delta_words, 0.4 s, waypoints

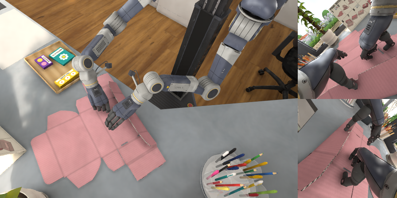R -135 804 423, -1 100 0, 56 1 -83, 29, tips 16 17 106, 16 78 108, 6 44 74, -10 40 66, -21 39 60. L -50 745 338, -16 98 -11, 80 19 57, 96, tips 15 12 123, 21 -105 125, 4 -106 125, -13 -107 121, -28 -105 102. Base. Camera 1554, 10 86 51, 99 -11 0

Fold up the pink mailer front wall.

R down 13 away 3 tipaway 2 tipleft 1 open 4t500499499i498506504m500500500l500500500 L right 15 up 11 away 7 tipnear 1 cw 1 tipleft 1t501496501i500498500m500500500l500500500 B500500500
